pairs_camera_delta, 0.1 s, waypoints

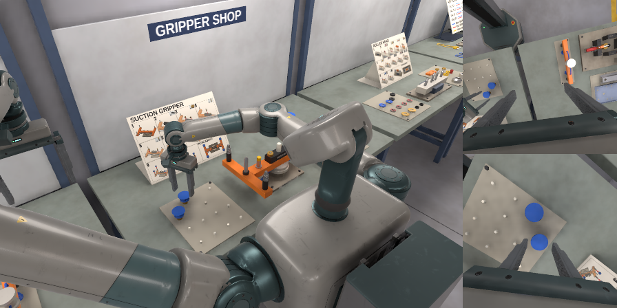R -187 140 1200, 2 80 59, -90 -24 35, 64. L -468 81 765, 2 80 59, -83 34 -44, 128. Base. Camera 887, -2 -81 -59

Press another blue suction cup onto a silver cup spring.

R: position x=+2 y=+15 z=+10 rotation rx=+0.0 ry=+0.0 rz=-0.2 | L: position x=+0 y=+0 z=+0 rotation rx=+0.0 ry=+0.0 rz=+0.1 | base forward=+0 left=+0 turn_left=+0.0
